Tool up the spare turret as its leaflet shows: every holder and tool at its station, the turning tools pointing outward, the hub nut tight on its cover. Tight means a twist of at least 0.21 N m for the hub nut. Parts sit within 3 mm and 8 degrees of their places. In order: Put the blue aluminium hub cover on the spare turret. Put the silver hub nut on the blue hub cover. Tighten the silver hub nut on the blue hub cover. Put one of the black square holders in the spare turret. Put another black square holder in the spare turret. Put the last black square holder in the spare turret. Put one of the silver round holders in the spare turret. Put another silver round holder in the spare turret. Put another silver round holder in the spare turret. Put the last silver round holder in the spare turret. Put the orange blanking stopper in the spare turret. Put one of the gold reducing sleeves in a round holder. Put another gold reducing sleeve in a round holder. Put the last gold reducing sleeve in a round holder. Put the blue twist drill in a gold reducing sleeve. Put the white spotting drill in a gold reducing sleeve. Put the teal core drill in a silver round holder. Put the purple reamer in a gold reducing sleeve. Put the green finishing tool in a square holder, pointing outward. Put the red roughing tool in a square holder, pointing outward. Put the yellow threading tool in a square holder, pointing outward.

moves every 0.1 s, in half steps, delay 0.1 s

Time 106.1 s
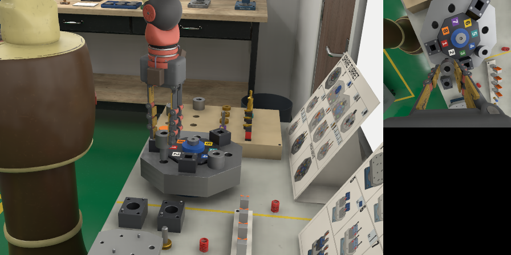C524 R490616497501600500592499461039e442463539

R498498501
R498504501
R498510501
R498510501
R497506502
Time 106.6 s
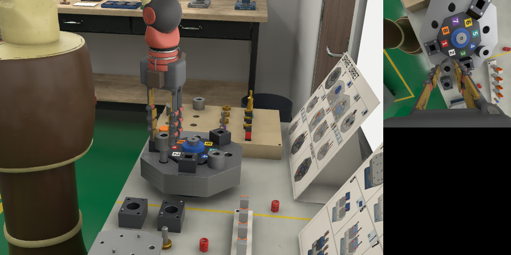C524 R490618497501600500592499461039e443464538

R498502501
R498498501
hold
hold
R498504501
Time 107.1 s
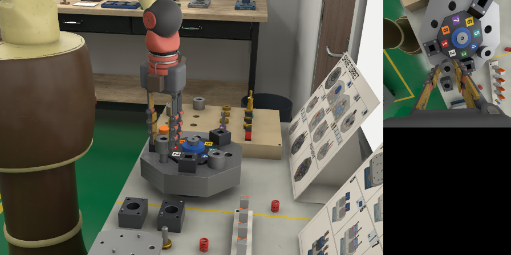C524 R490619497500600500592499461039e443465538

R498516501
R498524501
R498524501
R498520501
R498514501500500500510
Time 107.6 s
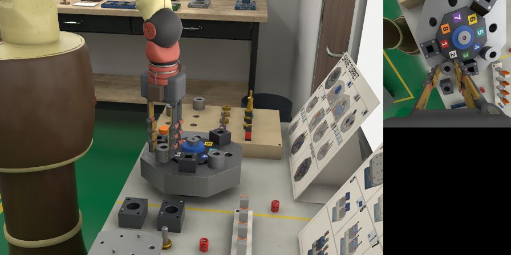C524 R490626497501600500592499461039e446469536

R498504501500500500509
hold
hold
hold
hold
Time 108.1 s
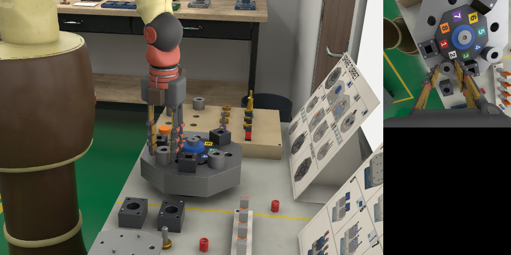C524 R490627496500600500592499461047e447470535

R495494503
R494482502
R495470503
R497462507
R499462516
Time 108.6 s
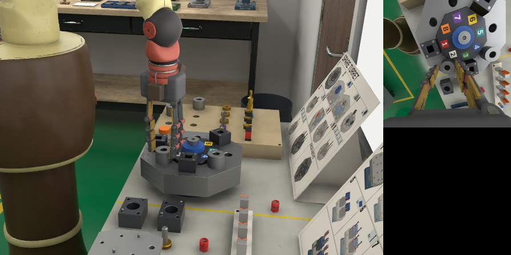C524 R490624497501600500592499461048e445468536

R499474537
R499488562
R499496589
R501498609
R499498620
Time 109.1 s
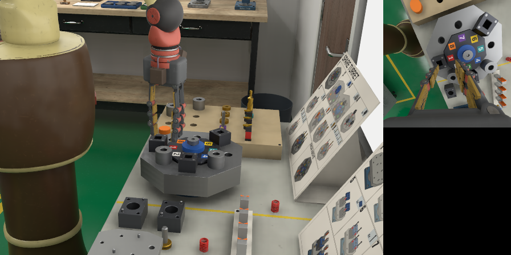C524 R490620512500600499592499461048e444463544

R500496622
R498496623
R500496622
R500498622
R500498622
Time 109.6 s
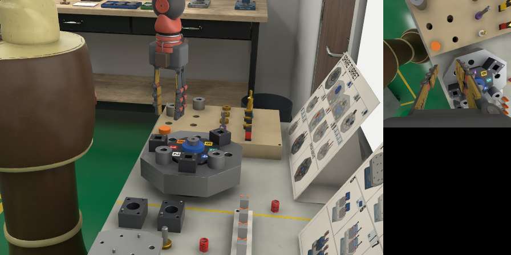C524 R491620545500600499592499461048e445458562

R500496622
R500496622
R500496622
R501498616
R500504598
